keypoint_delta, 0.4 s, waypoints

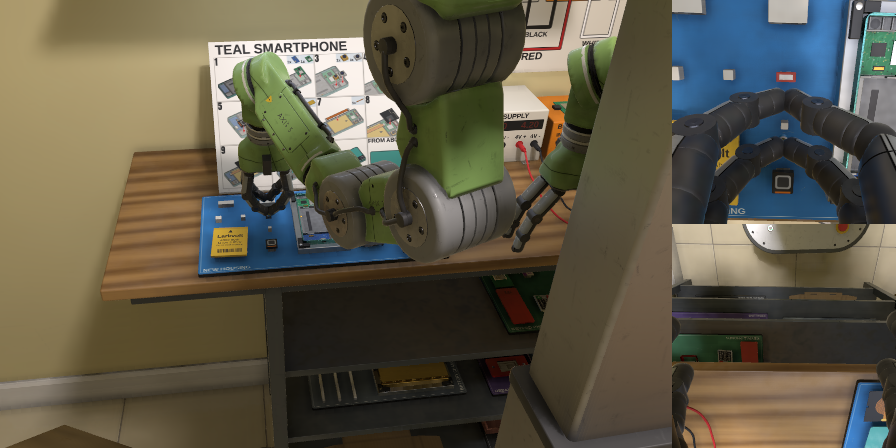R 346 553 793, 0 100 0, -98 0 -18, 126, tips 18 -74 147, 18 74 147, -18 74 147, -18 -74 147. L -115 628 987, -3 98 17, 99 0 15, 0, tips 18 5 146, 18 -5 146, -18 -6 146, -18 6 146. Camera 691, 1 56 83, 100 -2 0

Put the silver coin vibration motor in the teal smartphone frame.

R500500500500500500500500500 L504498507499500500500500499t500488494i500519490m500519490r500481490
